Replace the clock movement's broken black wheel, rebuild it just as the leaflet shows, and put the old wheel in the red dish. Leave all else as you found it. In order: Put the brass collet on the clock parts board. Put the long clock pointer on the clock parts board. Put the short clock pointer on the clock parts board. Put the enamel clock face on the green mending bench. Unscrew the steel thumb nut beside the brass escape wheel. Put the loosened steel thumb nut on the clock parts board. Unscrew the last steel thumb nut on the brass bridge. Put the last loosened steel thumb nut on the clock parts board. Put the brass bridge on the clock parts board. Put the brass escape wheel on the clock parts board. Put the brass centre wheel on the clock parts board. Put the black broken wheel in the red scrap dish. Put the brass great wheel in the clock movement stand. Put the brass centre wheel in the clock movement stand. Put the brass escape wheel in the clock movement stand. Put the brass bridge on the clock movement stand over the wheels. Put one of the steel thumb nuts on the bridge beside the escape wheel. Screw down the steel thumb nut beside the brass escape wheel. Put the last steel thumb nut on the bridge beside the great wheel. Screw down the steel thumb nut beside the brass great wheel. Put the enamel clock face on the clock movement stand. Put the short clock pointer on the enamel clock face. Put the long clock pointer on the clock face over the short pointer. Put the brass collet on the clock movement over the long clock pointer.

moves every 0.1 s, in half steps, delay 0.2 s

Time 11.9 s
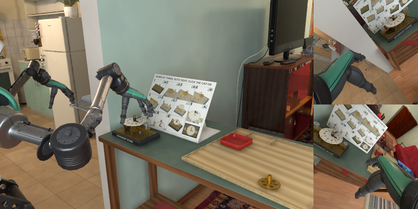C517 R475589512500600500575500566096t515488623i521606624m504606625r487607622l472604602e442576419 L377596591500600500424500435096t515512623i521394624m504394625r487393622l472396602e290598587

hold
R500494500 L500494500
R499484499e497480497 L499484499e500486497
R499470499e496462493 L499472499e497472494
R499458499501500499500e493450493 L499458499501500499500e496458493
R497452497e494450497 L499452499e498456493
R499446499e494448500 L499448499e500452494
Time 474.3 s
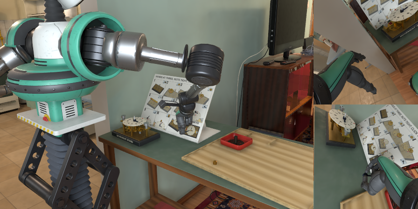C517 R519620542500600502491498600003t517533607i518558608m507545563r490543556l478542551e532531443 L388612595500600500432500427096t515512623i521394624m504394625r487393622l472396602e322557510

R421480563500490500500
R421480563500490500500e494510572
R421480563500490500500e490506575
R421480563500490500500e485508574
R421480563503490499500e479508578
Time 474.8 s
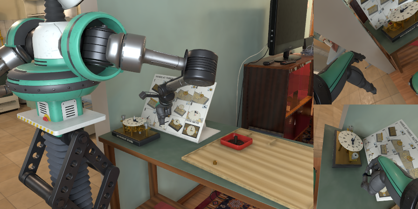C517 R498614559500600502481498598003t517533607i518558608m507545563r490543556l478542551e531536461 L388612595500600500432500427096t515512623i521394624m504394625r487393622l472396602e322557510

R423480562503490499500e474506577
R423480562500490500500e469508575
R426486557500490500500e467506571
R443496544502492501500e469508554
R463502529
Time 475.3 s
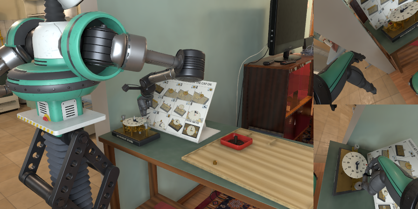C517 R476609576500600502472498596003t517533607i518558608m507545563r490543556l478542551e525538482 L388611595500600500432500427096t515512623i521394624m504394625r487393622l472396602e322557510

R481506512501498498500
R495508504
hold
hold
hold
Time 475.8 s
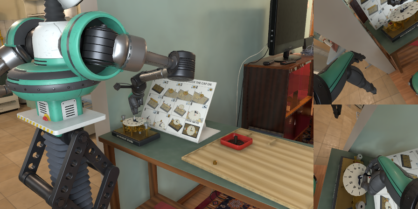C517 R467610583501600502468498595003t517533607i518558608m507545563r490543556l478542551e520539490 L388612595500600500432500427096t515512623i521394624m504394625r487393622l472396602e322557510

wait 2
R498506499500498500500
R498512499500496500500
R498512499
R500510500
R500508500
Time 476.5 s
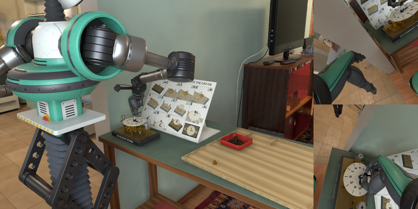C517 R467611583501600502467498594003t517533607i518558608m507545563r490543556l478542551e519540491 L388612595500600500432500427096t515512623i521394624m504394625r487393622l472396602e322557510

R500506500
R501504498
hold
hold
R500500500
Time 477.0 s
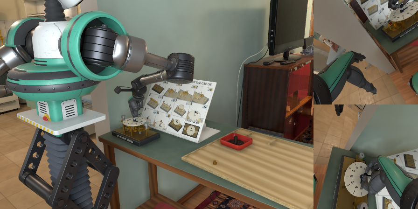C517 R467613583500600502467498594003t517533607i518558608m507545563r490543556l478542551e519541491 L388612595500600500432500427096t515512623i521394624m504394625r487393622l472396602e322557510

hold
hold
R500508500501498498500
R500516500
R498516499500498500500
R498510499
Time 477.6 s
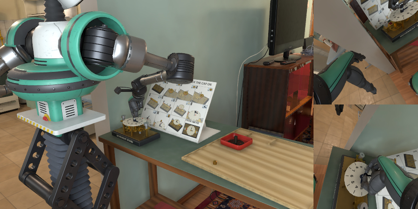C517 R467614583501600502466498594003t517533607i518558608m507545563r490543556l478542551e519541491 L388612595500600500432500427096t515512623i521394624m504394625r487393622l472396602e322557510

hold
hold
Rt500504498i501494497
Rt500501499i500498499
R501498498t500499500i500501500
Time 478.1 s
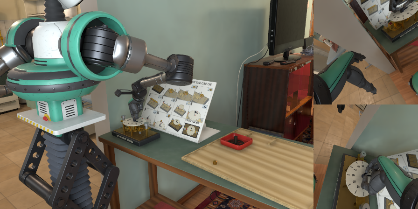C517 R467616583501600502465498594003t517533607i518558608m507545563r490543556l478542551e518542491 L388612595500600500432500427096t515512623i521394624m504394625r487393622l472396602e322557510

Rt500498500
Rt500497500i500502500
R500496500t500497500i500503500
R500486500t500495501i499507500m500499502r500499501l500499501
R501476498t500495500i499508499m500499505r500500503l500499504
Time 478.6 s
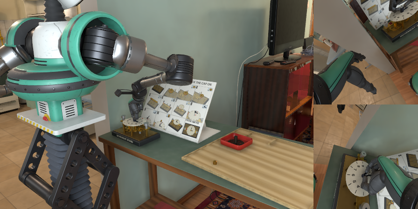C517 R467616583501600502465498594006t517531606i518559608m507545563r490543556l478542551e518542491 L388612595500600500432500427096t515512623i521394624m504394625r487393622l472396602e322557510

R501474498t500497500m500500506r500499504l500499503
R501480498i500502500m500500506r500497505l501499505
R500486500m500500505r500497504l501499504
R500492500m500499504r500498504l501499504
R500496500m500499503r500500502l500500502
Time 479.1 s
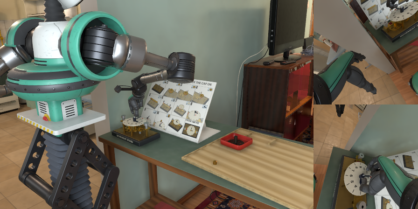C517 R467611583501600502465498594015t517526607i517568608m507545569r490541561l478540555e520540490 L388612595500600500432500427096t515512623i521394624m504394625r487393622l472396602e322557510

Rr500500502
Rl500500501
Rr500501501
Rr500501501
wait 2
R511492488i500501500
R526486474500504500500e523484472
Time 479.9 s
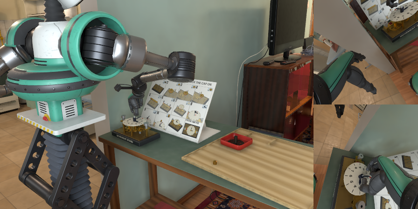C517 R467610583501600502465498594014t517526607i517567608m506543574r490540566l479539560e520540490 L388612595500600500432500427096t515512623i521394624m504394625r487393622l472396602e322557510

R549492454500506500500
R567502439500508500500
R574510430499510502500
R575512428499508502500
R573516429500508500500e523486419
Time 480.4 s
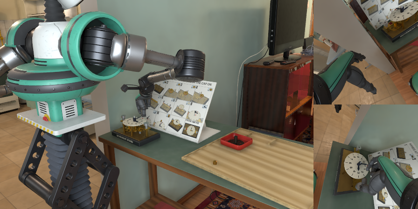C517 R479609572501600503470498595015t517526607i517568608m506543574r490540566l479539560e526537479 L388612595500600500432500427096t515512623i521394624m504394625r487393622l472396602e322557510

R572518430500510500500
R573518431500510500500
R573518431499508502500
R573520431497508501500
R572522430498510499500
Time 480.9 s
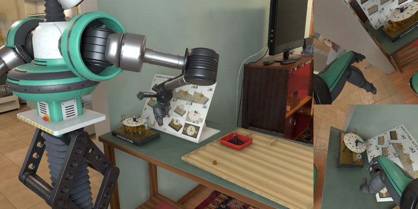C517 R499614553501600503479497598015t517526607i517568608m506543574r490540566l479539560e532535456 L387612595500600500432500427096t515512623i521394624m504394625r487393622l472396602e322557510

R572522430500510500500e496480438
R572522430499508502500
R573520431499508502500
R573522431500510500500
R573520431500510500500
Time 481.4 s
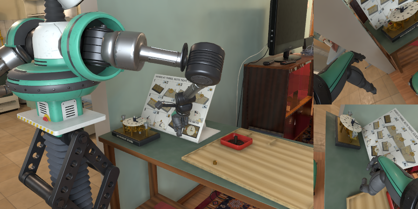C517 R519620534501600503487497599015t517526607i517568608m506543574r490540566l479539560e531530438 L388612595500600500432500427096t515512623i521394624m504394625r487393622l472396602e322557510

R573522429500508500500
R573520431500508500500
R572522430500508500500
R570522434500508500500
R565522438500508500500
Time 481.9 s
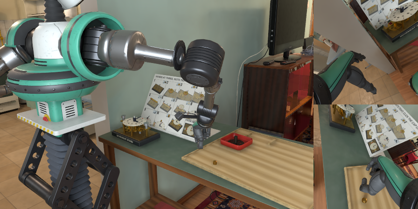C517 R539626515501600503496497600015t517526607i517568608m506543574r490540566l479539560e528527425 L388612595500600500432500427096t515512623i521394624m504394625r487393622l472396602e322557510

R548522456500506500500
R528524475
R512520491
R504512498
hold
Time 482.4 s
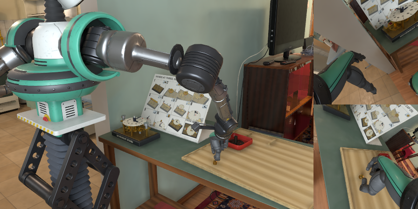C517 R552632503501600503501497600015t517526607i517568608m506543574r490540566l479539560e525529421 L388611595500600500432500427096t515512623i521394624m504394625r487393622l472396602e322557510

R501502498
hold
R500500500
hold
hold
R497510501
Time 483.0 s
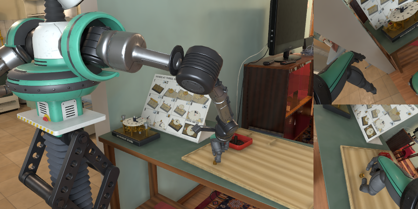C517 R553633502501600503501497600015t517526607i517568608m506543574r490540566l479539560e525530421 L388612595500600500432500427096t515512623i521394624m504394625r487393622l472396602e322557510

R497520498
R497524498
R498520499t500503500i500497500
R502512501t500505500i500494500
R499506502
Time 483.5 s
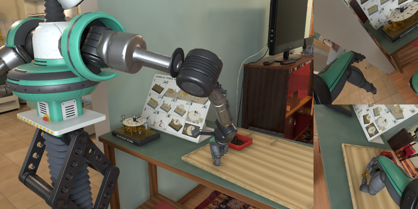C517 R552637502501600503501497600015t517526607i517568608m506543574r490540566l479539560e525532422 L388612595500600500432500427096t515512623i521394624m504394625r487393622l472396602e322557510

Ri501494500
R500500500i501494500
Rt501501500i501494500
Rt500503500i500494500
Rt500500499i500499499
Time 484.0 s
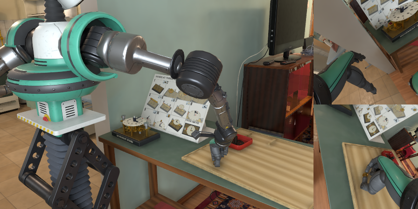C517 R552639502501600503501497600005t517531607i518559609m507543574r490540566l479539560e525534423 L388612595500600500432500427096t515512623i521394624m504394625r487393622l472396602e322557510

Rt500502498i500497497m500500499r500500499l500500499
Rt501505497i501495496m500500497r500500497l501500497
R500494500t501506497
R500486500t500506498i501493497m500500497r500500497l501501497
R498480499m500500497r500500497l501500498
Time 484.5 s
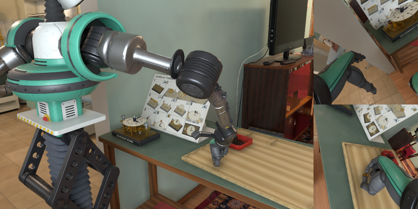C517 R552639502501600503501497600003t518532606i518558608m507544572r490540564l479539558e525534423 L388612595500600500432500427096t515512623i521394624m504394625r487393622l472396602e322557510

R498478499t499503498i501494497m500500497l500500498
R500484500t499501499i501496498m500500497r500500497l500500498e503484499
R499490502m500500497r500501498e503488502
Rm500501498l500501499
hold
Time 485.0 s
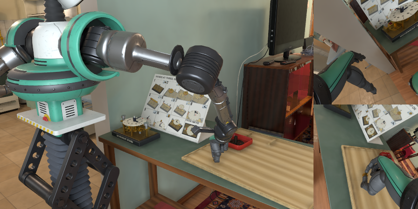C517 R552634502501600503501497600003t518533606i518558609m507544567r490540560l479540554e525530422 L387611595500600500432500427096t515512623i521394624m504394625r487393622l472396602e322557510

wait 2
R500498500
Ri501495497m500500501r499501500
hold
Rt500502499
R499498502m500500499
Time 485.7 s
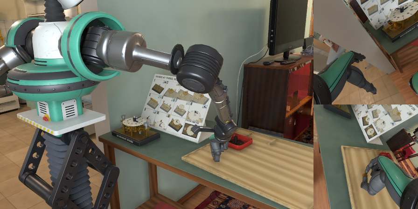C517 R552634502501600503501497600003t517533606i519558609m507544566r490541559l479541554e525530422 L388612595500600500432500427096t515512623i521394624m504394625r487393622l472396602e322557510

R486494513r500500499l500500499
R470490529
R452484549498502499500
R438478561
R438476561500500500500
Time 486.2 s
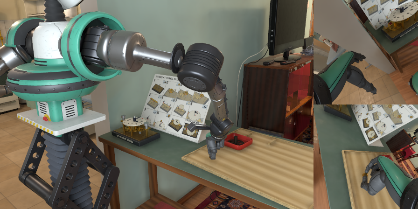C517 R548632507501600503501497600003t518533607i519558608m507544565r490541558l478541553e526529422 L388611595500600500432500427096t515512623i521394624m504394625r487393622l472396602e322557510

R441478556t500503498i501494497m500500499r500501499
R440478558m500500498l500501499
R435478562r500501498
R432474567l500501499
R430474571t499501499i500495498l501500500
